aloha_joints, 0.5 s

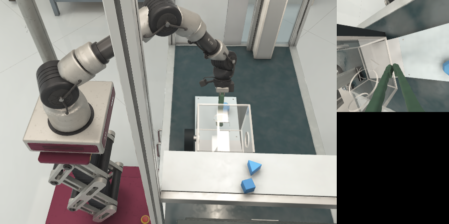R joints -24 59 -5 84 -30 51 44, 596 92 135, 0 -49 -87, 0 87 -49, 0. Torso joints 329. Camera 464 -700 1232, -6 61 -79, 100 5 -3
[-0.421, 1.037, -0.079, 1.467, -0.530, 0.897, 0.765, 0.00, 0.329]

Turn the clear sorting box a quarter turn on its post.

[-0.429, 1.066, -0.095, 1.459, -0.542, 0.885, 0.777, 0.00, 0.329]
